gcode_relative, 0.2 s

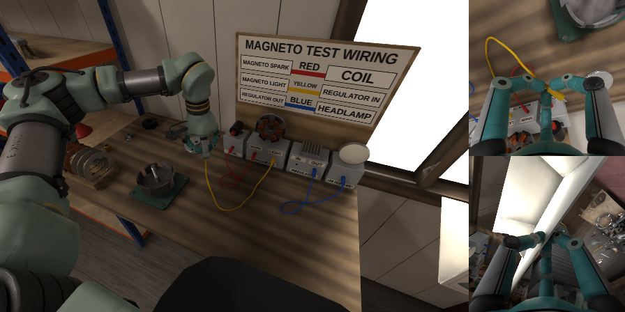R 389 -524 322, 0 0 -100, -100 2 0, 0, tips 0 -11 146, 4 2 146, -5 2 145. L 487 291 110, 1 1 -100, -14 99 1, 9, tips 0 13 132, 10 -6 130, -11 -8 132. Base. Head 23 42. Camera 102 31 506, 69 29 -67, 38 -92 0

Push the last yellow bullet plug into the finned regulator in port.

T1 G91 G1 X0.0 Y0.0 Z0.0 A0.0 B0.0 C0.0 S33.8
T2 G91 G1 X-19.7 Y-40.2 Z10.2 A0.2 B-0.3 C-5.2 S0.0
